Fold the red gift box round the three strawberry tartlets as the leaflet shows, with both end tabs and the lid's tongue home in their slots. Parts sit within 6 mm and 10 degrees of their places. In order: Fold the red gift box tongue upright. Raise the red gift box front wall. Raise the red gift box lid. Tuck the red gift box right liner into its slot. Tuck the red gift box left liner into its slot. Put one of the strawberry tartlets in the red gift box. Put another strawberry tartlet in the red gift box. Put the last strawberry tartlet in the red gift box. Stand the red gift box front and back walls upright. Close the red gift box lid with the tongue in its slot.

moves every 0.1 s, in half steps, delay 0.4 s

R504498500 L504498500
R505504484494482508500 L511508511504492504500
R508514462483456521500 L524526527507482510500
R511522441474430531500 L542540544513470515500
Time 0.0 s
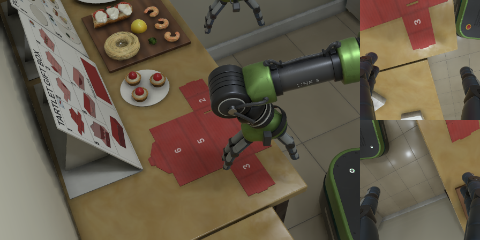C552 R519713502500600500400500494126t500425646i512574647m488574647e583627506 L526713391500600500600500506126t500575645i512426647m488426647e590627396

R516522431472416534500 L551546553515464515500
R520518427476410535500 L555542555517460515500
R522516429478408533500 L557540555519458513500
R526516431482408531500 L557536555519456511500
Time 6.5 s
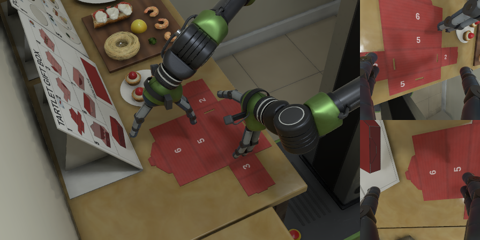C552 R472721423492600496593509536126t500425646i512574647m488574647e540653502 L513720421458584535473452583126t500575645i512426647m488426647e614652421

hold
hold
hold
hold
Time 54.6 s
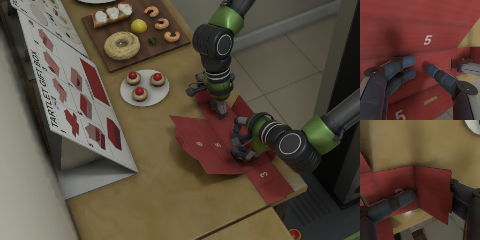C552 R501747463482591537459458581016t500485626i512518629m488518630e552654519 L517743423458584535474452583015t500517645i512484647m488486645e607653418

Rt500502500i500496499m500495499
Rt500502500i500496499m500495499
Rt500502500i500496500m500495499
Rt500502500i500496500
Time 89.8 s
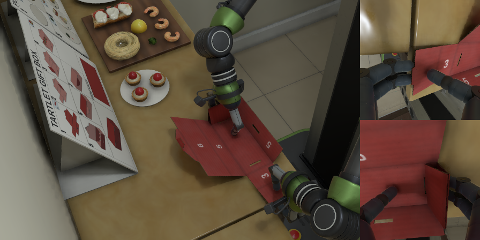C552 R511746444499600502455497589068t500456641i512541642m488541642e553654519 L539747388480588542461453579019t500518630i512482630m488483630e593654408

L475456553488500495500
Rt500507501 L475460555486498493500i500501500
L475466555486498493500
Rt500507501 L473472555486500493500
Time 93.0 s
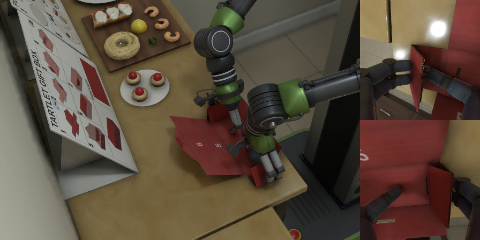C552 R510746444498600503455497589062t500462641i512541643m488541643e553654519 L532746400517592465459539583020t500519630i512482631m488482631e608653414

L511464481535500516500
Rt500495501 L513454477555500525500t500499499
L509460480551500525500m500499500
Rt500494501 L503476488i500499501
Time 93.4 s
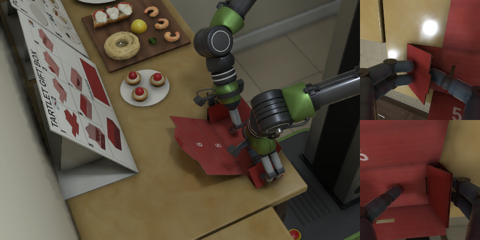C552 R510746444498600503455497589062t500462641i512541643m488541643e553654519 L532746401513595472458531585020t500520630i512483629m488483630e609653415

hold
Rt500494501
Rt500493502
Li500499500
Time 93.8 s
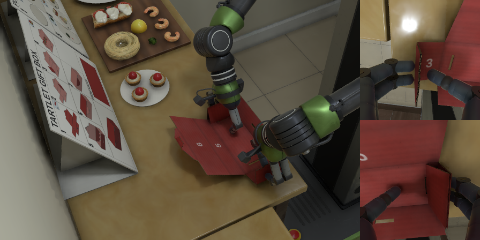C552 R510746444498600503455497589063t500461641i512541643m488541643e553654519 L534740399501600498456503590017t500519629i512484630m488484630e612652421

Rt500492502
L500500500508498504500t500507500i500492500m500492500
L498500504521498511500t500516502i500484502m500484502
Rt500491501 L496502508539498518500t500523513i500477513m500476513
L493510512553498525500t500522516i500481515m500481515
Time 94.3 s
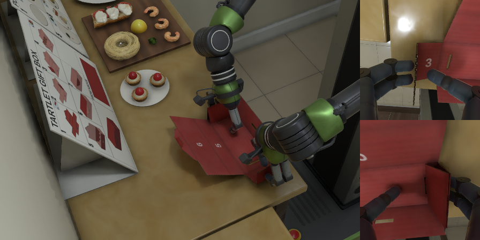C552 R510746444498600503455497589064t500460641i512541643m488541643e553654519 L534739399500600500456500590018t500519629i512483631m488483630e612652421

Rt500490501 L489512517553498525500i500488511
L484508527539498520500i500493505m500493505
Rt500490501 L482496533525500513500m500496502
L484480529521500511500
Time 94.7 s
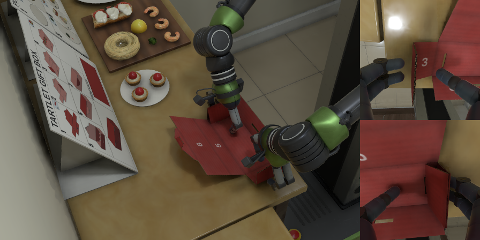C552 R510746444498600502455497589064t500460641i512541643m488541643e553654519 L533739400493599514456485588055t500537637i512465639m488465638e610652422

Rt500489501 L489470525523500511500
L491468520525500513500
Rt500489501 L491474520527500514500
Rt500489501 L491480522525500511500
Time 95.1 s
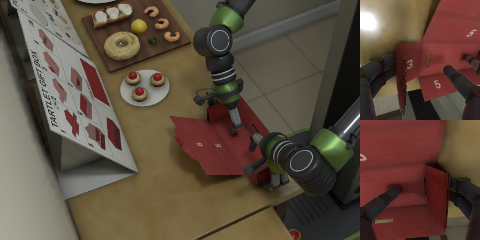C552 R510746444498600503455497589064t500460641i512541643m488541643e553654519 L530740405482592535458461582075t500547646i512455646m488455646e604653420

L489486523521500511500
Rt500488501 L487490525518500509500
L489494523512500507500
hold
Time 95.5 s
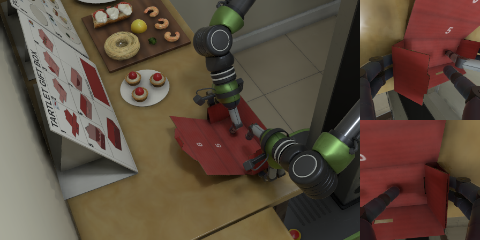C552 R510746444498600503455497589065t500459641i512541643m488541643e553654519 L528735409476584548462446575076t500547646i512454647m488454646e603654420

L502496498
Rt500487501 L514492473502500500500
L525488451m500501500
L530484438502500500500
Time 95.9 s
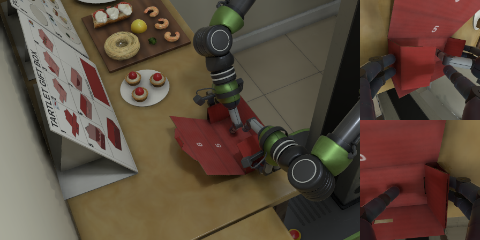C552 R510746444498600503455497589065t500459641i512541643m488541643e553654519 L526733413472578555464438570076t500547646i512454646m488453646e602654418

L534484434
L534484432502500500500
Rt500487501 L529486442
L518492463502502500500
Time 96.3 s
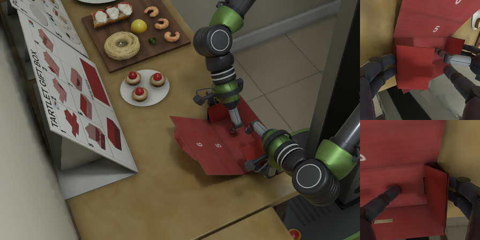C552 R510746444498600503455497589065t500459641i512541643m488541643e553654519 L528731409471578556465437569076t500547646i512454647m488454646e601654418

L509496482
hold
L502500498500500500500
hold
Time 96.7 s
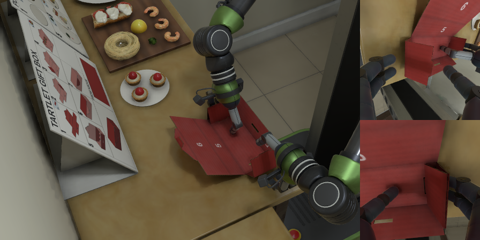C552 R510746444498600503455497589067t500457641i512541643m488541643e553654519 L533729398471577557465436568076t500547646i512454647m488454646e598654416

Lt500497498i500503498m500504498
Rt500492502 L502510494502500502500t500489487i500512487m500512487
Rt500494502 L507520488504500502500t500488485i500513484m500513484
Rt500495502 L509530482506500502500t500488486i500511487m500511487
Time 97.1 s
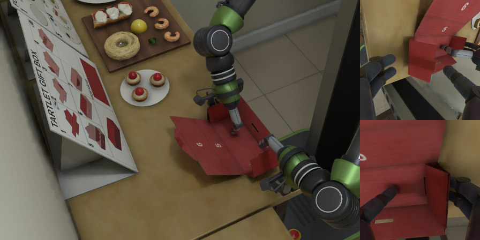C552 R510746444498600502455497589069t500455641i512541643m488541643e553654519 L534728397471577557465436568076t500547646i512454647m488454646e597654415

Rt500496501 L511534483508500504500t500489493i500510494m500510494
Rt500497501 L505542490510500505500t500489498i500511499m500511499
Rt500498501 L498548504514502507500t500488500i500512500m500512500
L489538521514502507500t500496498i500503499m500503499
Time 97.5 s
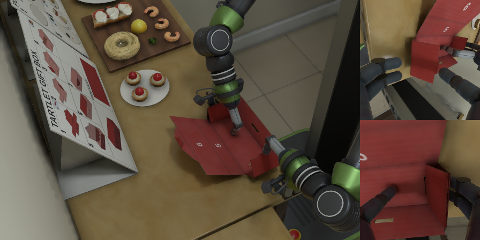C552 R510745444499600502455497589071t500453642i512541643m488541643e553654519 L535730396470575558466434567051t500535634i512467634m488467634e596654414

Rt500499500 L482522535512500505500t500498500i500502500m500502500
Rt500499500 L482504541t500496498i500503499m500503499
Rt500500501 L482494543t500489495i500509497m500509497
Rt500500501 L482490541496500500500t500499500i500501500m500501500
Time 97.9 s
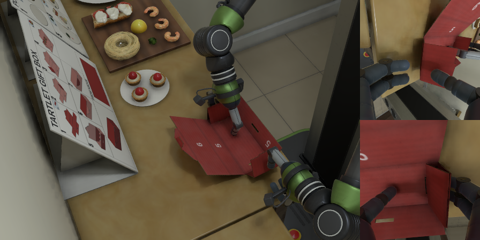C552 R510745444499600502455498589070t500454642i512541643m488541643e553654519 L535737395468570563468429563026t500522630i512479631m488479631e592654406

Rt500501501 L480490541490500497500t500495498i500505498m500505498
Rt500502501 L482492535484500493500t500503504i500499502m500499502
L486496529480500491500t500502503
Rt500503501 L491498524479500489500t500504504m500498502
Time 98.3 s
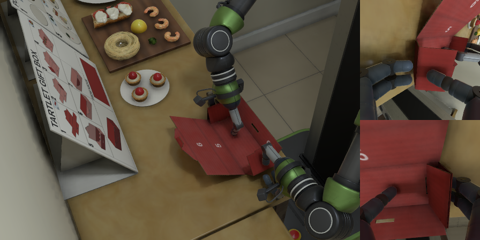C552 R510746444499600502455497589069t500455642i512541643m488541643e553654519 L532738401467568566469426560015t500516626i512483629m488484629e590654404

L491500520477500489500
Rt500504501 L493502516473500486500t500502501
L495504512467500484500t500500499
Rt500505500 L498506508463498484500
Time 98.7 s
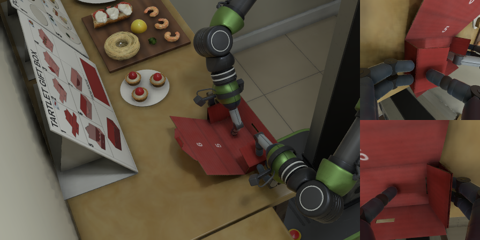C552 R510746444499600502455497589069t500455642i512541643m488541643e553654519 L529738407470575560467433567017t500518629i512483631m488484630e595654412

L498504506463498484500t500499499
L498506504463500482500
Rt500506501 L498506504463500482500t500499500
L496506502465500484500
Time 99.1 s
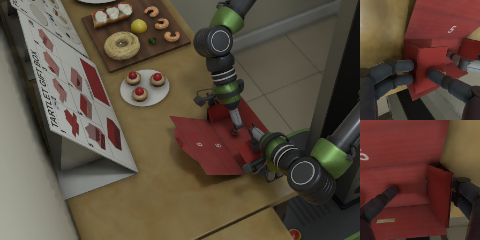C552 R510746444499600502455497589069t500455642i512541643m488541643e553654519 L528738409478586546462448577019t500519630i512483631m488483631e601654418

Rt500507501 L498508504467500486500
L498508502469500486500
L498510504471500486500
Rt500508501 L498514502475500487500
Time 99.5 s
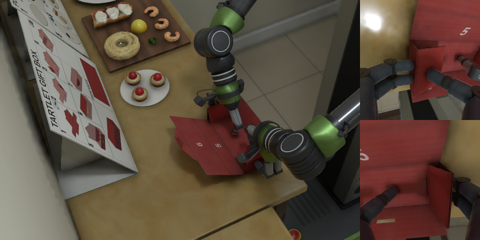C552 R511746444499600502455497589068t500456641i512541643m488541643e553654519 L528740409487596526457471585018t500518629i512483631m488483631e607653420

L500520502481500489500
L500522502486500493500
Rt500509500i500499500m500499500 L500522502490500495500
L500516502
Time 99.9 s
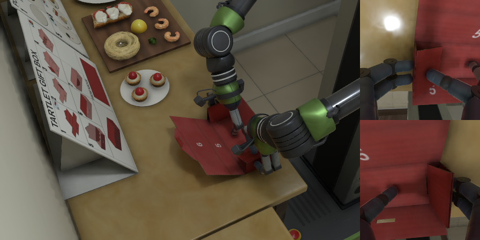C552 R511746444499600502455497589068t500456641i512541643m488541643e553654519 L528741409496600509455490589018t500518629i512483631m488483631e611653419

Lt500501500
Rt500509500 Li500500499
Rm500498500
Rt500510500
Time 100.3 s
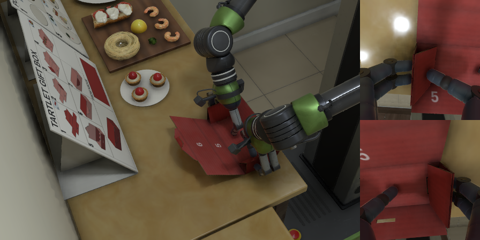C552 R511746443499600502455498589068t500456642i512542643m488542643e553654519 L528745409500600501455499589018t500518629i512483631m488483631e610653417

Ri500498500
hold
hold
L500500502
